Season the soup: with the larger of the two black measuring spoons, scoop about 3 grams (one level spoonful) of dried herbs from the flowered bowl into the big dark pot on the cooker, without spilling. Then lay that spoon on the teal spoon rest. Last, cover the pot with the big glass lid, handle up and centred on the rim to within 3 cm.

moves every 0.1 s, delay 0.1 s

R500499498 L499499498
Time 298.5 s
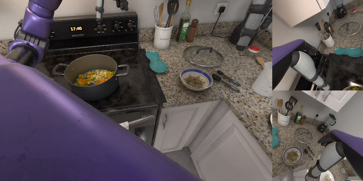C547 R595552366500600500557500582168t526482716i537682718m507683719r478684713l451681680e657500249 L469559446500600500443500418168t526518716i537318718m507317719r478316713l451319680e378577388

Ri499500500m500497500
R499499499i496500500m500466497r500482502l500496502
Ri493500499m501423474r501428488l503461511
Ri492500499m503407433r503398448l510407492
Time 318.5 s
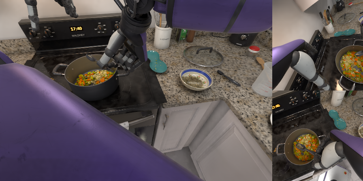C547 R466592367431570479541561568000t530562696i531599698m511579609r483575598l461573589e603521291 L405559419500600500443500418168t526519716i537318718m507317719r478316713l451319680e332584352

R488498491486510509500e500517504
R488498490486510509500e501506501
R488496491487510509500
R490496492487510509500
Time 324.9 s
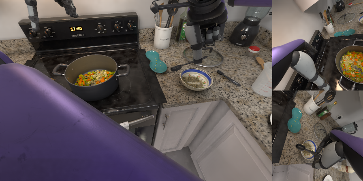C547 R570587375531593478532512594000t530562696i531599698m511579609r483575598l461573589e626503275 L405559419500600500443500418168t526519716i537318718m507317719r478316713l451319680e332584351

R530505501503489486500
R530507501502490485500
R530512500501490485500
R527516500501491485500
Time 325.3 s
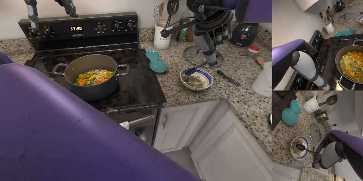C547 R585590377554584488517503598000t530562696i531599698m511579609r483575598l461573589e629500272 L405559419500600500443500418168t526519716i537318718m507317719r478316713l451319680e332584352

R523518499501493485500
R518522499501495485500
R512525499500496486500
R506517499499497491500
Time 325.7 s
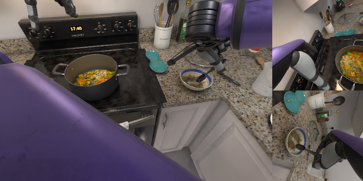C547 R595598378571570495509499600000t529562696i531599698m511579609r483575598l461573589e627501274 L405559419500600500443500418168t526519716i537318718m507317719r478316713l451319680e332584352

R501505499500499497500
hold
hold
hold
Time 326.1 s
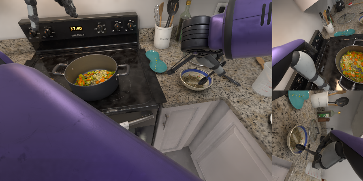C547 R596600378573568495508498600000t529562696i531599698m511579609r483575598l461573589e626501275 L405559419500600500443500418168t526519716i537318718m507317719r478316713l451319680e332584352

R500510499499499500500
R499518500e508530509
R494516505499500500500e507542514
R488508512e500541516
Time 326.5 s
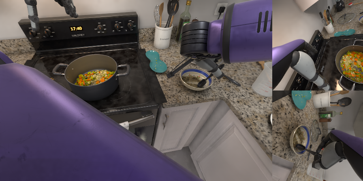C547 R595605379573568495507500600000t529562696i531599698m511579609r483575598l461573589e627509277 L405559419500600500443500418168t526519716i537318718m507317719r478316713l451319680e332584352

R482502515e493535516
R479500514e492535515
R482500514501499501500e496536512
R488500512502499502500e502537508
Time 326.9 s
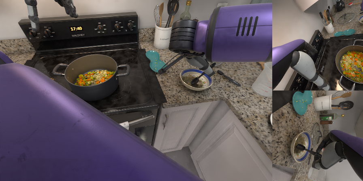C547 R587606386572569494508501600000t529562696i531599698m511579609r483575598l461573589e624522283 L405559419500600500443500418168t526519716i537318718m507317719r478316713l451319680e332584352

R501493505502499500500e509534503
R513486498501499497500e517531497
R523489500t502506497i501495498e518519494
R527496505e514503493
